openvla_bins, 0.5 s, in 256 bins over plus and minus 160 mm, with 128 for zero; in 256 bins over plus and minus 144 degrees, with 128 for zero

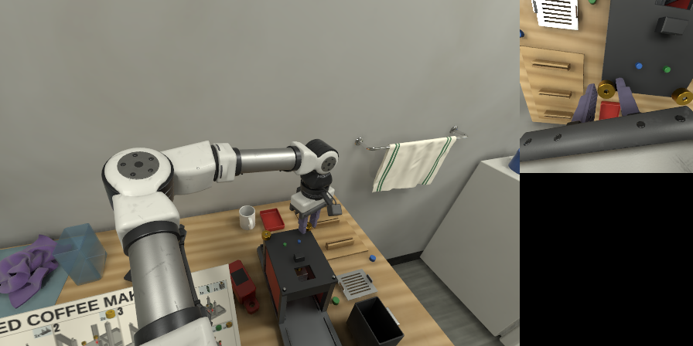R 135 147 648, 0 82 57, -83 32 -47, 31. Base. Camera 679, 0 -82 -57

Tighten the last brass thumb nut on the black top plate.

128 128 128 128 129 128 0 128 128 128
